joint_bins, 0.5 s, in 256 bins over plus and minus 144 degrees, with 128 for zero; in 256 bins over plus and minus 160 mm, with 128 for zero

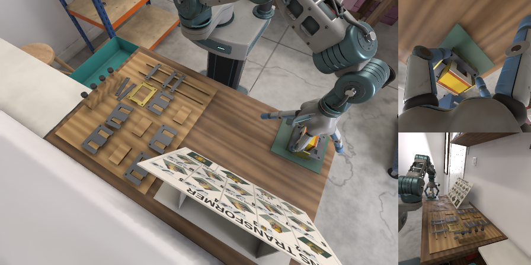R joints -3 -71 52 65 0 63 -109, 368 487 55, 0 0 -100, -100 -4 0, 87, tips 0 -53 158, 124 0 138, 0 53 158, -123 0 138. Torso joints 589. Base. Camera 758 335 617, -37 -21 -91, -51 86 1

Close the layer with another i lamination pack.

128 128 127 128 128 130 128 139 128 128 128 128 128 128 128 128 128 128 128 129 128 128 128 128
